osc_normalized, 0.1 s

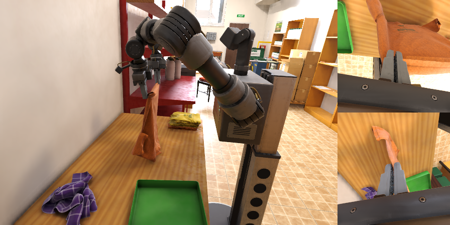R 464 -146 1160, -12 21 -97, -99 -1 12, 4. L 469 146 1163, -13 -21 -97, 6 -98 21, 3. Base. Camera 270 978 1414, 10 -93 -36, -99 -12 4

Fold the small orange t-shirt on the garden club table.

[-0.094, -0.014, 0.070, 0.003, 0.034, 0.005, 0.99, -0.098, -0.010, 0.068, -0.001, 0.032, -0.002, 1.00, 0.000, 0.000, 0.000]
